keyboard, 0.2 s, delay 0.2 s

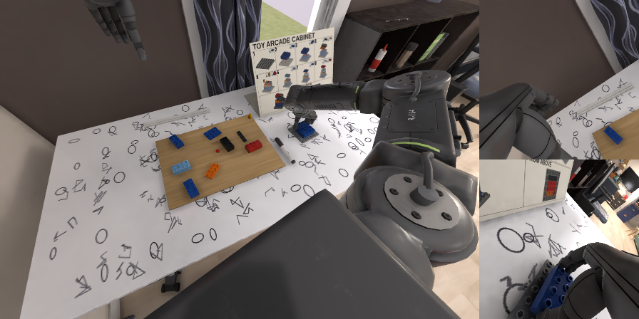R 267 541 567, 2 100 -1, 84 -1 54, 57, tips 12 6 105, 19 77 106, 4 76 105, -8 35 47, -18 35 43. L -212 160 397, 0 100 0, 55 0 -84, 81, tips 13 10 103, 18 -89 104, 3 -90 105, -11 -90 102, -24 -88 86. Base. Head -33 55. Camera 1280, 0 82 58, 100 0 0

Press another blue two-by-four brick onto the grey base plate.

R> a1 s1 x15
